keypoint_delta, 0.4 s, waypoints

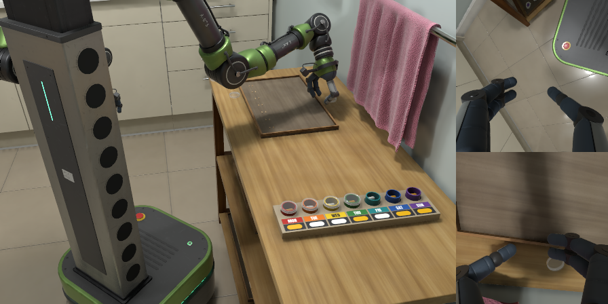R 292 683 1324, -1 100 2, -41 -2 91, 44, tips 0 -31 129, 12 30 130, -12 30 130. L -459 795 1458, 15 94 31, -43 34 -84, 49, tips 0 34 146, 12 -33 147, -12 -33 147. Base. Camera 1482, -1 55 83, 100 3 0

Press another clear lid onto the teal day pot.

R542512570499500501500499501t500500500i500499500m500499500 L500500500498502496502498504t500500500i500500500m500500500 B500500500
